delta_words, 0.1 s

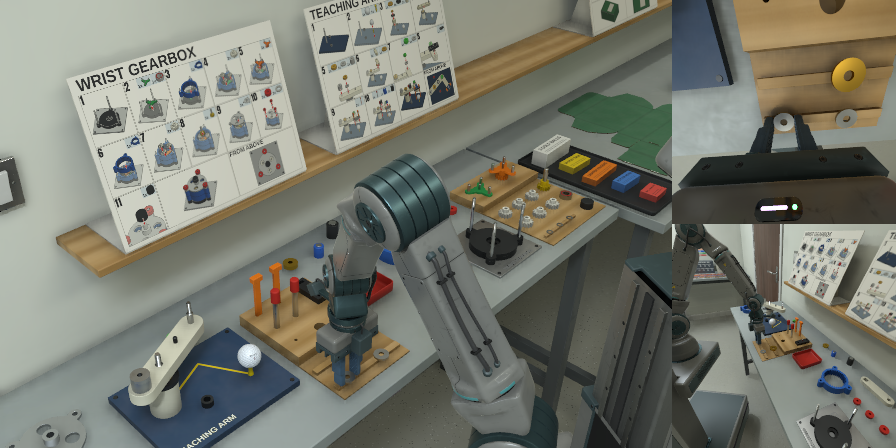R 19 963 1015, 0 100 0, 71 0 71, 29. Base. Camera 989, 0 54 84, 100 0 0

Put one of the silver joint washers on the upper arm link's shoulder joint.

R up 1 close 10 B500500500
